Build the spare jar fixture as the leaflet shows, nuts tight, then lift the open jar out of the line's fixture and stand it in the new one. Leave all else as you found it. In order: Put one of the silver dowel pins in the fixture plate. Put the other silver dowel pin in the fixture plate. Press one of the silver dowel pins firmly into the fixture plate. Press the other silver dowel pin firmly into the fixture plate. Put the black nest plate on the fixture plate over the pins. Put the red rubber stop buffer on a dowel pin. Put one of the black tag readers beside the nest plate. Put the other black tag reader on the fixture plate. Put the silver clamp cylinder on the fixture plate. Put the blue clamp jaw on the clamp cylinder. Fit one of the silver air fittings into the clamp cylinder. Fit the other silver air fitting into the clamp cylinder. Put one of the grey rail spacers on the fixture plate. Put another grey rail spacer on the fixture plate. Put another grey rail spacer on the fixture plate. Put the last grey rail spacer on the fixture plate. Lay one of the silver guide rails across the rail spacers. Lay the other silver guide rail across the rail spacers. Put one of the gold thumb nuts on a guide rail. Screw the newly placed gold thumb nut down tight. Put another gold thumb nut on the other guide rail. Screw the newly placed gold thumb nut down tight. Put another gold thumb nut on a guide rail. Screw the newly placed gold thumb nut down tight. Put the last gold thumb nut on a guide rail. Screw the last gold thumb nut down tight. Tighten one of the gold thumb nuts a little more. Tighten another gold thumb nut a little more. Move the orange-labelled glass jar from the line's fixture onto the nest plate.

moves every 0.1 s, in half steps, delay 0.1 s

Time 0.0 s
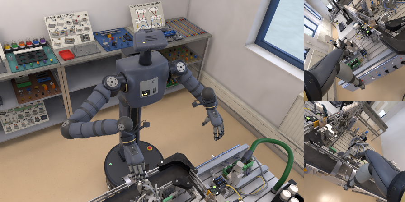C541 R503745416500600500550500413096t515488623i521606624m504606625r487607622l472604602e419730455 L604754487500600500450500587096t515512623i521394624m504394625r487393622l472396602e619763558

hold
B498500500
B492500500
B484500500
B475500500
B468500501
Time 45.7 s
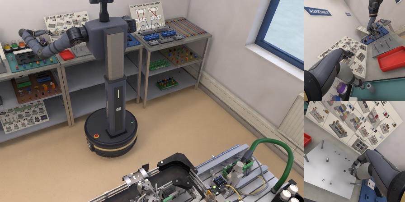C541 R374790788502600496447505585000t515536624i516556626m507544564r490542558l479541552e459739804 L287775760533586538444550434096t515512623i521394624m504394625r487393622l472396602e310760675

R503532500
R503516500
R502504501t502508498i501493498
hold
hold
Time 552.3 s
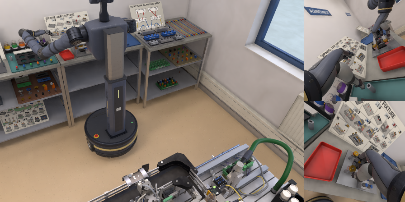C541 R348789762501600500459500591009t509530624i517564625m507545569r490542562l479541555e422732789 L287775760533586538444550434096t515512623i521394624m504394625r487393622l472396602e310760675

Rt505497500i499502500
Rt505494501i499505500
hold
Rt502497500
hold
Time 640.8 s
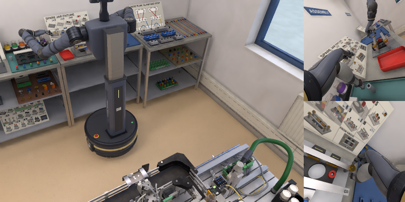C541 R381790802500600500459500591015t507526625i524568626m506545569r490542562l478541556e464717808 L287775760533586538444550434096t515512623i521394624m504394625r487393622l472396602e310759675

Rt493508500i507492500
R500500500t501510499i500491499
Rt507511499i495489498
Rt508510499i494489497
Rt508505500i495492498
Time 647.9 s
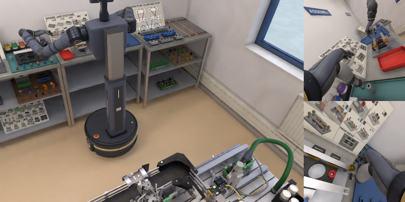C541 R381789802500600500459500591020t515523624i515571625m506543574r490540566l478539559e464717808 L287775760533586538444550434096t515512623i521394624m504394625r487393622l472396602e310759675

hold
Rt500505500i500495500
hold
Ri500495500
Rt500504500i500494500
Rt500504500i500494500
Ri500499500
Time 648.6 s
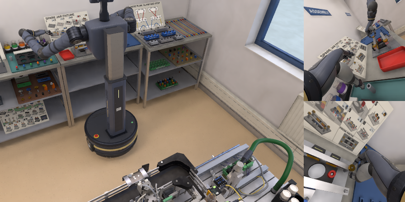C541 R381789802500600500459500591012t515528624i515566626m506543574r490540566l478539559e464717808 L287775760533586538444550434096t515512623i521394624m504394625r487393622l472396602e310759675

Rt500501500i501495499
Rt501506498i502491497m500500498r500500499l501500499
Rt501511497i502486496m500500497r500500497l501500497
Rt501512496i502485495
Rm500500497r500500497
Rm500500497r500500497l501501498
Ri502486496m500500497l501501498
R500498497m500500497r500500497l500501498
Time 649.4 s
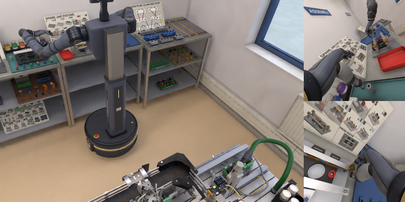C541 R381789802500600500459500591009t515529624i515564625m506544569r490540561l479540555e464717808 L287775760533586538444550434096t515512623i521394624m504394625r487393622l472396602e310759675

hold
Rm500500497r500501497l500500498
R500498500
Rm500500497r500501498l500501498
hold
Rm500501498r499501498l500501499
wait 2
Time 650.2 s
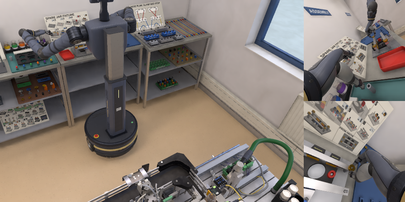C541 R381789802500600500459500591010t515529624i515564625m507545564r490542556l478541551e464717808 L287775760533586538444550434096t515512623i521394624m504394625r487393622l472396602e310759675

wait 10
R500498500500508500500
R500500500500520500500
R500500497500528500500
R500498497500530500500t501510498i502489497m500500499r500501500
R500498500500530500500t502509498i501490497
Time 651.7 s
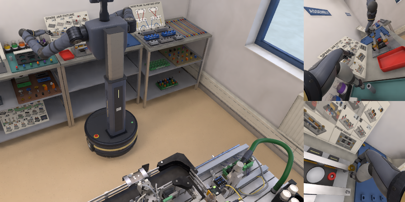C541 R381789802500600500474500597010t514529624i515564625m507545563r490542556l478541551e459719807 L287775760533586538444550434096t515512623i521394624m504394625r487393622l472396602e310759675

R500500500500530500500t504510498i502489497
R500500497500530500500t505512497i502488497
R498498499500530500500t505513497
R500500500500530500500
R498500499500530500500t507512497i501488496
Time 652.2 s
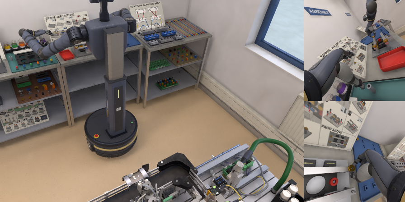C541 R381789803500600500502500600009t511529624i516563625m507545563r490543556l478541551e453721806 L287775760533586538444550434096t515512623i521394624m504394625r487393622l472396602e310759675

R498500499500530500500
R500500500500530500500
R500500500500532500500t509512497i501489497
R497500500500532500500
R497498500500530500500
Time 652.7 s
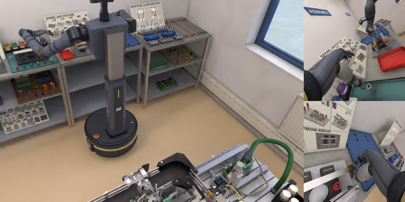C541 R382789802500600500531500595008t511530624i516561625m507545562r490543556l478541551e448724804 L287775760532586538444550434096t515512623i521394624m504394625r487393622l472396602e310759675

R497498500500530500500t510512497i501492497
R499500502502530501500
R497500503502530501500
R495498503500524500500t511511497
R493498505500512500500
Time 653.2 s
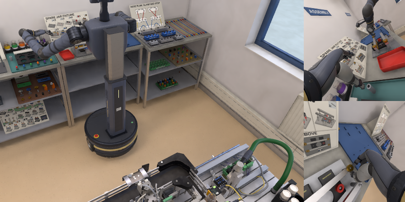C541 R383789802500600500556500583005t511532623i516559624m507545562r490543556l478541551e443727802 L287775759532586538444550434096t515512623i521394624m504394625r487393622l472396602e310759675

hold
hold
R495500506500518503500
R499500504500546503500
R499498504502564501500
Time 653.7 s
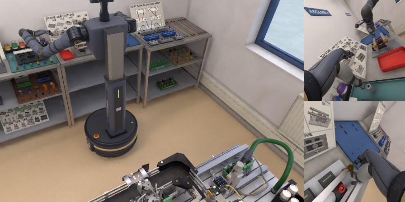C541 R383789802499600500566500575005t512532623i516558624m507545562r490543556l478541551e441729801 L287775759532586538444550434096t515512623i521394624m504394625r487393622l472396602e310759675

R496500505500570500500t510510497i500495499
R499500504500572500500i500497499
R501498506502572501500
R499498507502572501500t504508498i501493498
R501498506500572500500
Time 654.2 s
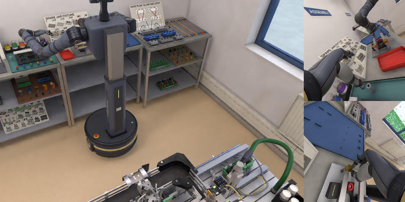C541 R383790800500600500598500519000t512536622i517555623m507545562r490543556l478541551e434726798 L287775759533586538444550434096t515512623i521394624m504394625r487393622l472396602e310759675

R502498507500572500500
R499498504502572501500t506507499
R499500502502572501500i501496499
R497500500500572500500
R497500503500572500500t506503500i501495499
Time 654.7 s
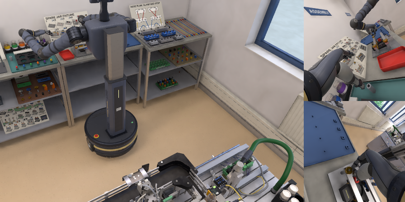C541 R383789799500600501589500454000t510542621i517551623m507545562r490543556l478541551e434729797 L287775759533586538444550434096t515512623i521394624m504394625r487393622l472396602e310759675

R496500505500574500500t506503500
R497502503502574501500t506503500i501494498
R503500503500486500500t506503500
Ri501493498
hold
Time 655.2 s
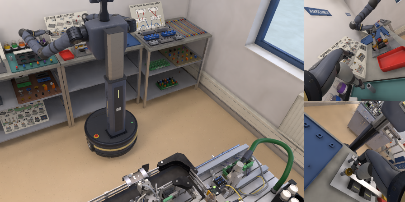C541 R382789798500600500572500431000t511543621i518551623m507545562r490543556l478541551e435731798 L287775760533586538444550434096t515512623i521394624m504394625r487393622l472396602e310759675

Rt505504499
Rt505505499i500493497
R502500501500500500500
Rt506499500i500499499m500500502r500500502l500500501
Rt505489502i499511501m500499507r500498506l501497503
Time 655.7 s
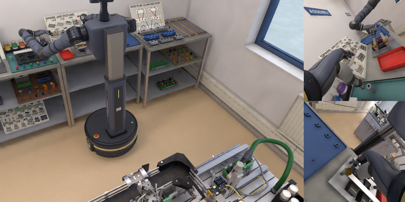C541 R382789798501600500573500431000t510542622i517550623m507545563r490543556l478541551e435731798 L287775760533586538444550434096t515512623i521394624m504394625r487393622l472396602e310759675

Rt505482503i498518502m500499510r500498505l500499504
Rt505481503i498518502r500498507l500499504
Rt505479503m499500505l500500503
Rt505478503r500500504
Rt507476503i500501500m500500502l500500502
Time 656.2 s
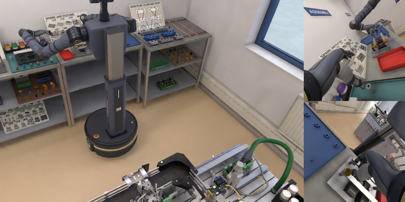C541 R382789797501600500573499432005t512537621i515569625m506544573r490540565l478539557e436731798 L287775759533586539444550434096t515512623i521394624m504394625r487393622l472396602e310759675

Rt507475504m500500501l500500502
Rt508473504
Rt509472504
Rt510473503l501500501
Rt509487500
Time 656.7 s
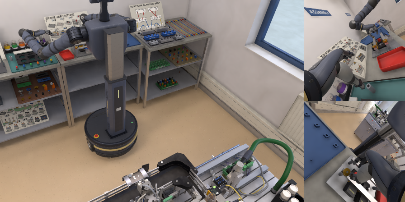C541 R382789798501600501573500432030t517512625i515570626m506544574r490540566l478539559e435731798 L287775759533586538444550434096t515512623i521394624m504394625r487393622l472396602e310759675

Rt499507500
Rt495516500
Rt494517500
Rt496512499
Rt496513498
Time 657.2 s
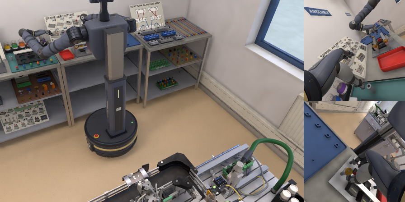C541 R382789799501600501573500431027t518515626i515570626m506544574r490540566l479539559e435731798 L287775760533586538444550434096t515512623i521394624m504394625r487393622l472396602e310759675

Rt497513498
Rt497514498
R502500494500496500500t498515498
R503500497500474500500t498516497
R502498501500450500500t501514497
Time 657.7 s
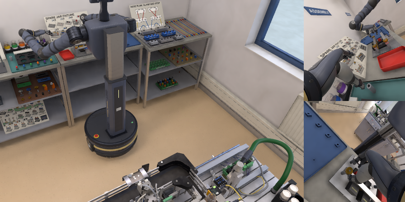C541 R381789799500600501575500434021t512520625i515570626m506544574r490540566l479539559e434730797 L287775760533586538444550434096t515512623i521394624m504394625r487393622l472396602e310759675

R501500498500508500500t502513497
Rt502511498
Rt503507499
R506500502t505506499
Rt506505500
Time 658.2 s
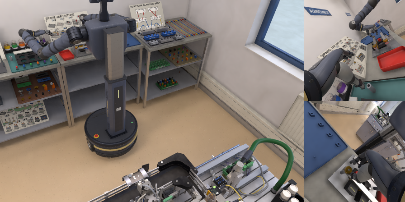C541 R381789799500600501576500435014t510528623i515570626m506544574r490540566l479539559e434730797 L287775760533586538444550434096t515512623i521394624m504394625r487393622l472396602e310759675

R504500501500504500500t507504500
R506500502500518500500t508504500e509492508
R507502503500532500500t508504500e513482513
R507502503501538498500t508503500e518480512
R509500505501538498500t509503500
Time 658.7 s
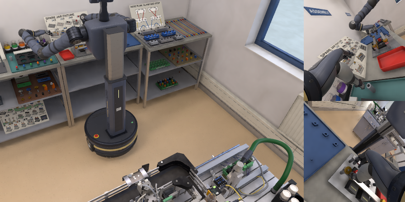C541 R381789798500600501565501424015t511527624i515570626m506544574r490540566l479539559e436727799 L287775759533586538444550434096t515512623i521394624m504394625r487393622l472396602e310759675

R509500505500540500500t511503500
R511502506500538500500t512502500
R511502509500524500500t514502500
Rt515502500
R512500507500504497500t517501500
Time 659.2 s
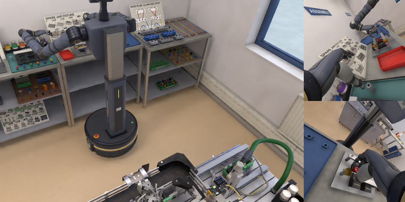C541 R380789798499600501542501409015t509527624i515570626m506544574r490540566l479539559e441728801 L287775759533586538444550434096t515512623i521394624m504394625r487393622l472396602e310759675

Rt518500500
R514502508t519500500
Rt512505500i499496500
R511502509t507505501i500495500
R508502506t506505501i500495500
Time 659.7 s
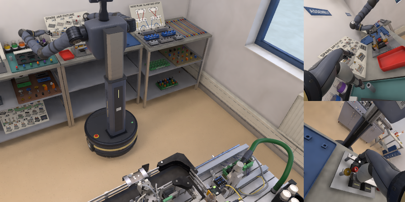C541 R380789797500600500542500409012t510528624i515567626m506544574r490540566l479539559e440728801 L287775759533586538444551434096t515512623i521394624m504394625r487393622l472396602e310759675

R506502505t505504501i500494500
R505504504500500500500t506506500i500494500
R503502503t505505500i500494500
R502502501t505505500i501494500
R500502500t505506500i501494500 L500500500
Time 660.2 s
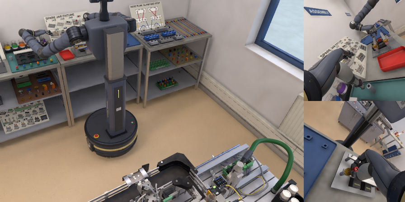C541 R380789798500600500542500409003t510534624i516559626m506544574r490540566l479539559e440728800 L287775760533586538444550434096t515512623i521394624m504394625r487393622l472396602e310759675

Rt505506500i501494500
Rt504506500i501494500 L501498498
Rt503505500i500495499
Rt503505500 L502498501
R503500503t504506498i501494498m500500499r500500499
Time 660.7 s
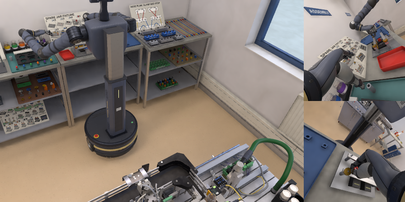C541 R380789797500600500542500409000t512539625i517551625m506544574r490540566l479539559e440728800 L287775760533586538444550434096t515512623i521394624m504394625r487393622l472396602e310759675

Rt504511497i502490497m500500497r500500497l500500498 L502500501
R502500501t504514495i502487495
Rm500500497r500500497l501500497
Rt504514495i502488495m500500497r500500497l501500497
Rm500500497r500500497
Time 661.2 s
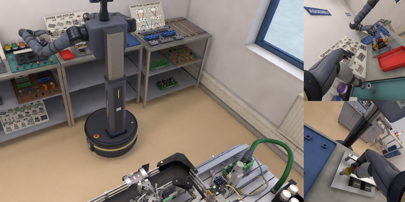C541 R380789798500600500542500409000t511541624i517549625m506544570r490540562l479539556e440728800 L287775760533586538444550434096t515512623i521394624m504394625r487393622l472396602e310759675

Rm500500497r500500497l500500498
Rm500500497r500500497l500500498
Rm500500497l500500498
Rm500500497r500501497l500501498
Rm500500497l500501498
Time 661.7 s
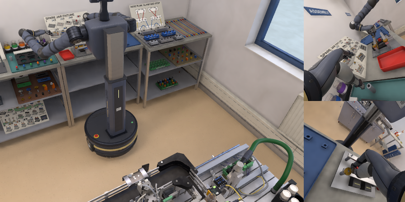C541 R380789798500600500542500409000t511541624i517549625m506544566r490540558l479540553e440728800 L287775760533586538444550434096t515512623i521394624m504394625r487393622l472396602e310759675

hold
Rm500501498r500501499l500501499
Rr500501499l500501499
hold
Rr499501499
Rr499502499
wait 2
R500484497t505512496i502489496e503500505 Le497512500
R500470497500498500500t505511496i502490496
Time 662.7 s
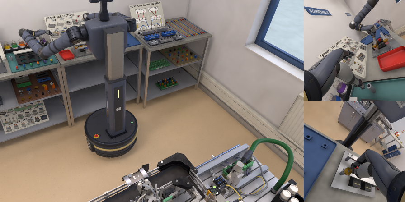C541 R380789798500600500542500409000t511541624i517549625m506545563r490543556l478542551e440728801 L287775760533586538444550434096t515512623i521394624m504394625r487393622l472396602e310760675

R500468503500488500500t504510497i501491497
R503474505500478500500t503503500i499500500m500500502r500499502l501500502e488474498
R507484508500474500500t503505499m500499505r500498505l501499504e486470499
R508488509500472500500t504504500i500502501m500499507r500498506l501498505e488468498
R508490509500470500500t504509498i501495499m500499506r500499505l500498504
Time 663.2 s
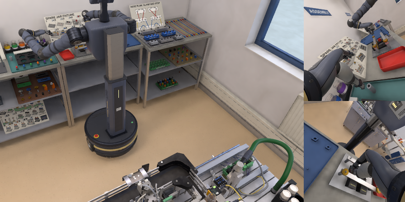C541 R381782799500600500556500417000t512540625i517550625m506544566r490542559l479541554e438721801 L287775760533586538444550434096t515512623i521394624m504394625r487393622l472396602e310761675

R507488508501468498500t503510498i501493498m500500503r500500502l500500502e487478494
R508488506501470498500t503503499i500500499m500500502r500500502l500500501e488472496
R511490506500470500500t503489500i499513501m500500503r500500502l500500502e494468498
R511492509500470500500t503480499i499521500m500500504r500499503
R510492513500470500500t501480500i498520500r500499503e494478498
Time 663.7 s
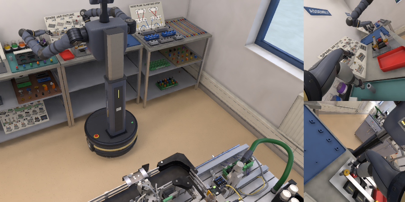C541 R383779801500600501578501437000t514537625i516556626m506543572r490541564l478540557e435714800 L287775760533586538444550434096t515512623i521394624m504394625r487393622l472396602e310760675

R510496516500470500500t500487500l500500501e493474497 Le502498501
R511498519500470500500l500500501
R512500517500470500500
R513500518501470498500
R512498520501470498500
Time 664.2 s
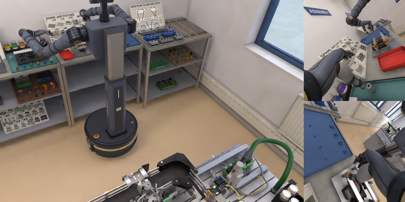C541 R386778806500600501593501463023t515520625i515573625m506544574r490540566l478539559e435710800 L287775760533586538444550434096t515512623i521394624m504394625r487393622l472396602e310760675

R512498517500472500500
R507500511500482500500
R502500504
hold
hold
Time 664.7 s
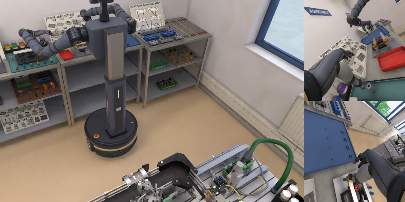C541 R388778809500600501598500479023t515520625i515573625m506544574r490540566l478539559e436709800 L287775760533586538444550434096t515512623i521394624m504394625r487393622l472396602e310760675

R507500508500488500500
R513500516500474500500
R513500518500470500500
R512500520500470500500
R512500520500470500500
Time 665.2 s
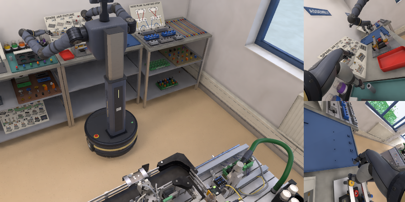C541 R390778813500600501600500500023t515520625i515573625m506544574r490540566l478539559e438707801 L287775760533586538444550434096t515512623i521394624m504394625r487393622l472396602e310760675

R512500520500470500500
R514500521500470500500e512474502
R514500521500470500500e508464499
R512498520501470498500
R512500520501470498500
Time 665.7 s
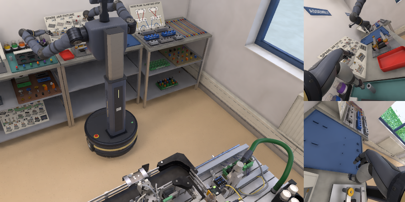C541 R394778819500600501596500529023t515520625i515573625m506544574r490540566l478539559e442701802 L287775760533586538444550434096t515512623i521394624m504394625r487393622l472396602e310760675

R512500520500470500500
R512498520500470500500
R512498520500470500500
R512498520500470500500
R512500520500470500500
